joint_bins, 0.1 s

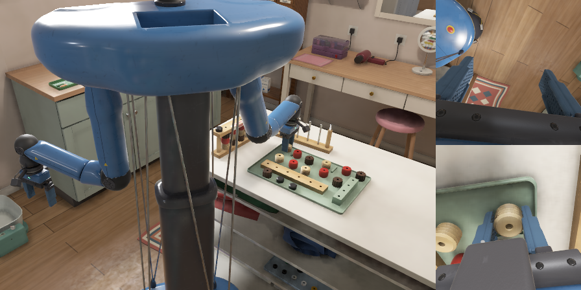R joints 48 20 75 0 -95 -86, 400 -573 826, 0 0 -100, 62 -78 0, 38. L joints 62 -9 118 0 -109 -102, 220 472 864, 0 0 -100, 64 77 0, 94. Torso joints 721. Base. Camera -1007 152 1768, 82 -23 -52, -26 -97 2

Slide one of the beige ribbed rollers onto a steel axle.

128 128 129 128 127 128 75 128 128 128 128 128 128 255 128 128 128 128
